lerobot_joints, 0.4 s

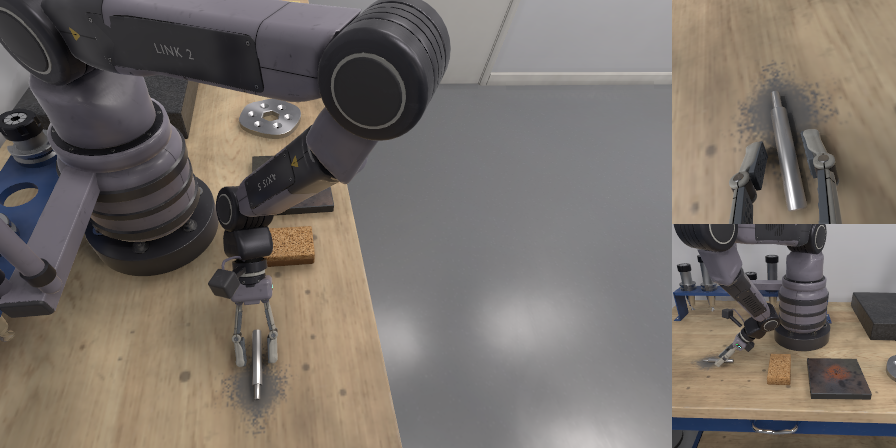R joints 32 77 143 39 -73 -145, 172 -248 918, 1 -72 -70, -100 0 -1, 30. Camera 222 -444 1430, 14 62 -77, 99 -13 7
{"j1.pos": 31.8, "j2.pos": 77.0, "j3.pos": 142.6, "j4.pos": 39.1, "j5.pos": -73.1, "j6.pos": -145.1, "grip.pos": 32}

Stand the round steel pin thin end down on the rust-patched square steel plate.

{"j1.pos": 31.9, "j2.pos": 77.1, "j3.pos": 142.5, "j4.pos": 39.1, "j5.pos": -73.2, "j6.pos": -145.1, "grip.pos": 0}
